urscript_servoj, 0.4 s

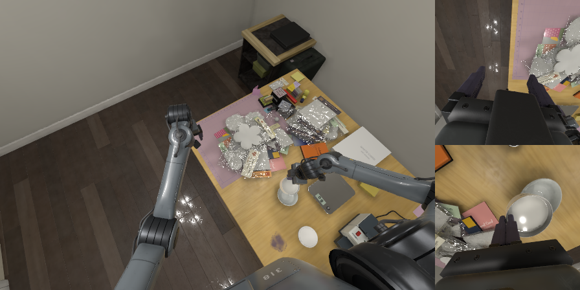R joints -22 65 -24 100 -42 -31 25, 230 -447 113, 5 -1 -100, -88 48 -5, 5. L joints 32 -15 -30 68 17 -103 16, 543 -33 307, 0 0 -100, 0 -100 0, 94. Torso joints 715. Base. Camera 213 -23 994, 35 -16 -92, -40 -91 0
servoj([-0.3923, 1.1414, -0.4125, 1.7513, -0.7296, -0.5359, 0.4341]) # right
rq_move(241) # right
servoj([0.5553, -0.2652, -0.5177, 1.1818, 0.3039, -1.7974, 0.2762]) # left
rq_move(0) # left
set_torso([0.715])
set_base([0.000, 0.000, 0.0000])

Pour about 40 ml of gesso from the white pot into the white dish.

servoj([-0.4124, 1.1394, -0.4183, 1.7548, -0.6732, -0.5476, 0.4094]) # right
rq_move(255) # right
set_base([0.000, 0.000, -0.0001])
